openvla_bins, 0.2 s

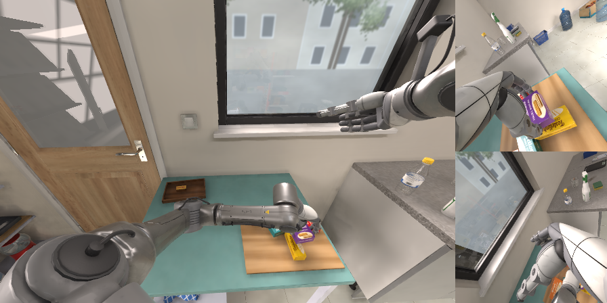R 280 -94 396, -53 -1 85, 85 7 53, 104, tips 9 -10 133, 25 112 135, 7 113 135, -11 113 131. L 301 321 608, 1 85 52, -99 10 -13, 68, tips 12 -9 134, 26 -93 136, 7 -93 135, -11 -47 60. Base. Camera 692, 0 -85 -52

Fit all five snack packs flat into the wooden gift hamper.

128 128 128 128 128 128 255 128 128 128 128 128 128 128 128 128 128 128 128 95 120 142 128 109 117 130 128 128 128 128 127 128 128 128 128 128 128 128 128 128 128
